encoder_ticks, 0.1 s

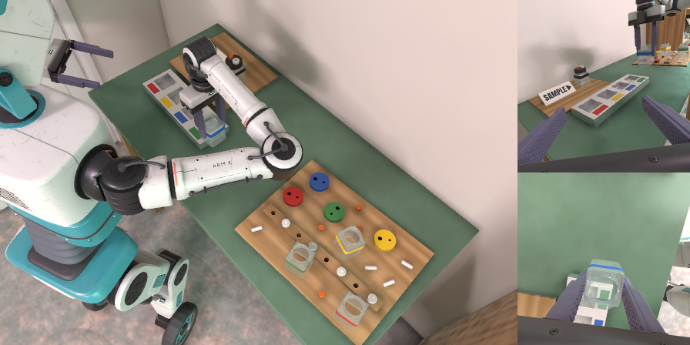R joints 82 53 -70 120 -87 105 -1, 384 -221 123, -1 -1 -100, -92 38 0, 55. L joints 38 81 -62 106 -11 43 -106, 444 202 118, 33 -92 -21, -94 -34 0, 128. Torso joints 353. Base. Camera -199 -640 996, 48 23 -84, 43 -90 0
2985,2649,1249,3410,1058,3241,2037,55,2484,2967,1343,3255,1927,2543,836,128,353,0,0,2048

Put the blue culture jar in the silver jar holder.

3039,2550,1186,3321,1058,3210,2063,49,2487,2969,1343,3256,1926,2544,841,128,350,0,0,2048
